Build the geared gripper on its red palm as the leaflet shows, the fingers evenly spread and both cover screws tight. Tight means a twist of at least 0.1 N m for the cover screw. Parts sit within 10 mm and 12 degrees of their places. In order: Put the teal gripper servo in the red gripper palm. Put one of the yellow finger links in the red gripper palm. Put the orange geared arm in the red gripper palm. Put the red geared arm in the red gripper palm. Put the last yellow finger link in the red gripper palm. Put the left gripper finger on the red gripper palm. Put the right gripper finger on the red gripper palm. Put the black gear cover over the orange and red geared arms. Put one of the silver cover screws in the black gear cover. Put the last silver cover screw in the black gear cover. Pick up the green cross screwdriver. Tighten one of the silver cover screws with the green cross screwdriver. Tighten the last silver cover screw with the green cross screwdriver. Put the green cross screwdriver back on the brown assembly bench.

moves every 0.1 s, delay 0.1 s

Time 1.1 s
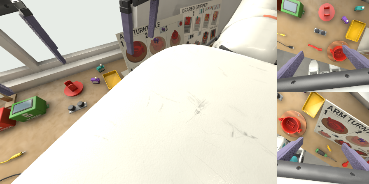C557 R503551340500600500559500581128e576497337 L430548298500600500559500581128e412500227 E445557

hold
B500500498
B499500492
B498500483
B497500475
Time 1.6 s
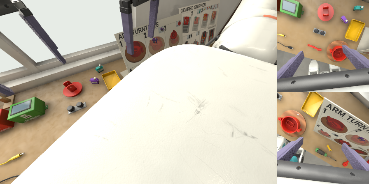C557 R503551340500600500559500581128e576497338 L430548298500600500559500581128e412500227 E445557

R501500500 B496500467
B495500460
R501500500 L501500501 B495500453
B494500446
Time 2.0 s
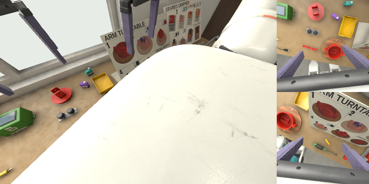C557 R503551340500600500559500581128e574497338 L430548298500600500559500581128e412500226 E445557

B493501440
R501500500 B493501436
B492501431
B492500427
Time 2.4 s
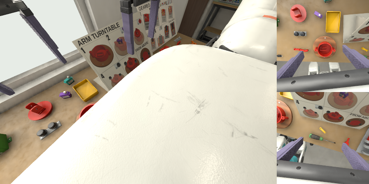C557 R503551340500600500559500581128e573498339 L430548298500600500559500581128e412500225 E445557

B492500424
B491501422
L500500500 B491501420
B491501420
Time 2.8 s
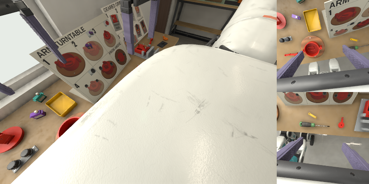C557 R503552340500600500559500581128e573498339 L430548298500600500559500581128e412500225 E445557

B491501420
B491500421
B491500424
B492501427
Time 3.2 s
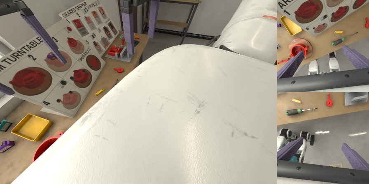C557 R503551340500600500559500581128e573498339 L430548298500600500559500581128e412500225 E445557

B492501430
B493500434
B493500440
B494500446
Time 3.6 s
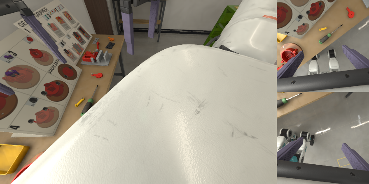C557 R503551340500600500559500581128e577498337 L430548298500600500559500581128e412500228 E445557

B495500452
B495501459
R499500500 B496501466
B497500474
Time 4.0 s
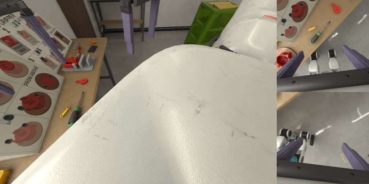C557 R503552340500600500559500581128e575498338 L430548298500600500559500581128e412500226 E445557

L499500499 B498500482
R499500501 B499500491
hold
hold
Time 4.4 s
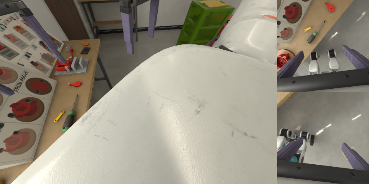C557 R503551341500600500559500581128e576497337 L430548298500600500559500581128e412500227 E445557

hold
L500500500
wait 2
E506497
E527489
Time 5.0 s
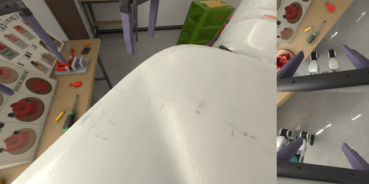C557 R503551341500600500559500581128e577497337 L430548298500600500559500581128e412500227 E445557

E558476
E591462
E617451
E631445
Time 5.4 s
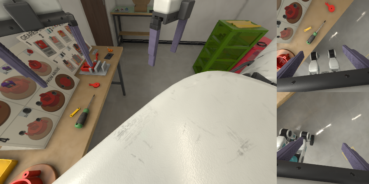C551 R531553334500600500578500562128e601499311 L450550312500600500578500562128e413502249 E461551

E631445
E616451
E589463
E553478
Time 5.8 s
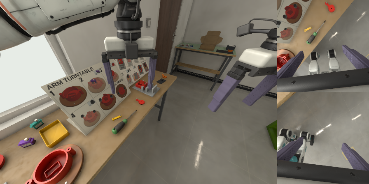C538 R579558299500600500599500512128e627503242 L498554323500600500599500512128e434506288 E492537

hold
hold
hold
hold
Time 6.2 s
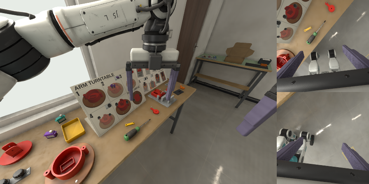C534 R587559287500600500600500499128e627504225 L510555322500600500600500499128e443508296 E500534

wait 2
L490496501501495499500
L478492503502489497500
L465488505503483495500
L455484506504479494500
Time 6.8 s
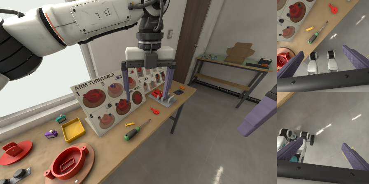C534 R587559287500600500600500499128e627504225 L506554322502600502600498507128e437507296 E500534

L450482506504477493500
L449482506503476492500
L448482506502475491500
L448482506502475491500e451501475
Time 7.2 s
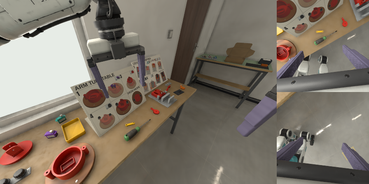C534 R587559287500600500600500499128e627505225 L485546325512599510590485540128e412506290 E500534

L447483507501477491500e456503473
L447485508501478491500
L446492509500480492500
L446499509500482492500
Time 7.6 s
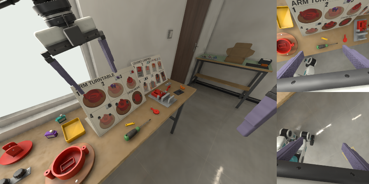C534 R587559287500600500600500499128e627504225 L461539329521596519566472569128e391508279 E500534

L446507511500486493500
L447514512499489495500
L448519512499491496500e479517479
L449521512500492497500e481516479
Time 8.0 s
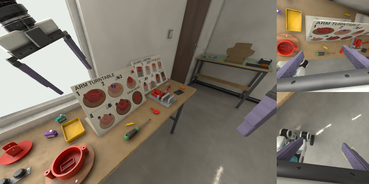C534 R587558287500600500600500499128e627504225 L437541334527593524545466582128e377517269 E500534

L449521511500492497500e484516481
L450521511499493497500
L452520512499493497500
L456518511500493497500
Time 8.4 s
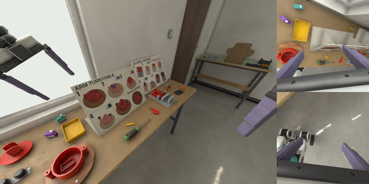C534 R587559287500600500600500499128e627505225 L414551339530592526533465587128e370525260 E500534

L466514508500495498500
L477510505500497499500
L489505502
L497501501500499500500
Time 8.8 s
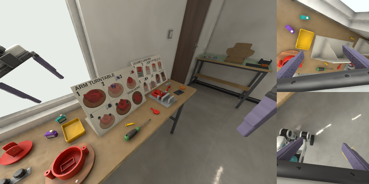C534 R587559287500600500600500499128e627505225 L399557343531591528525464590128e368528257 E500534

hold
hold
L496509500497493500460
L491520501493486500460
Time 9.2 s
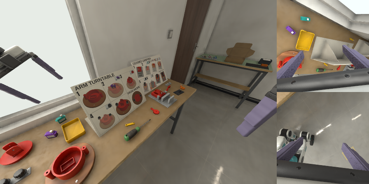C534 R587559287500600500600500499128e627504225 L398558343531591528524464590128e368529257 E500534

L486531502488478500460
L482540503485471500460
L480544503485467501462
L478546503485465502500e505503510
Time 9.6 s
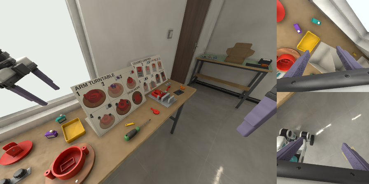C534 R587559287500600500600500499128e627504225 L392571344523595521493480598088e368530259 E500534

L478546503486465504500
L479544503488465505500
L480543502490466506500
L481539502491469506500
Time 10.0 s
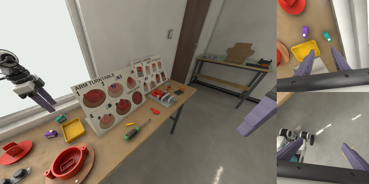C534 R587559287500600500600500499128e627504225 L383591346510599508443499582054e371533266 E500534

L485529502494476505500
L490520501497484504500
L495510500499492502500
hold
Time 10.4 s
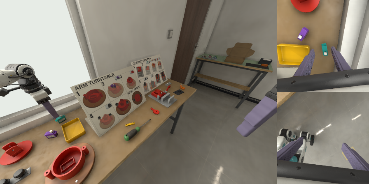C534 R587559287500600500600500499128e627504224 L376605346501600500417501556054e375536271 E500534

L500500501500500501500
hold
L501499500500500500500
L501500500500500500479
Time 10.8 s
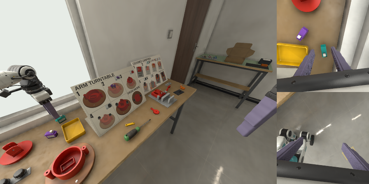C534 R587559287500600500600500499128e627504225 L376606347500600500416500554054e375536272 E500534

L503506505
L505513509
L504517508500499500500
L502518506
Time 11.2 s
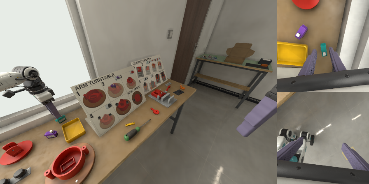C534 R587559287500600500600500499128e627504225 L377608349500600500416500554033e377537274 E500534

L501516502
L501511501
L500505500
L500501500
